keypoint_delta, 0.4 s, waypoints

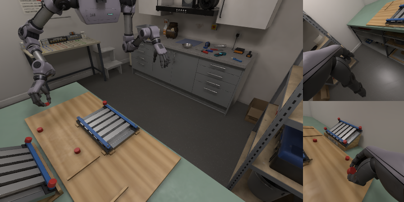R -612 534 684, 31 92 -22, -28 -13 -95, 19, tips 15 28 124, 22 63 125, 5 62 125, -12 43 56, -28 40 51. L 61 421 1035, 0 100 0, -56 0 83, 96, tips 15 12 123, 26 -105 124, 5 -106 125, -16 -106 122, -40 -102 103. Base. Camera 634, 1 60 80, 100 -2 0

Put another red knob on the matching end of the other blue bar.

R569495463471508512500511539t501513496i499493498m500493497r500500500l500500500 L500500500t500500500 B500500500
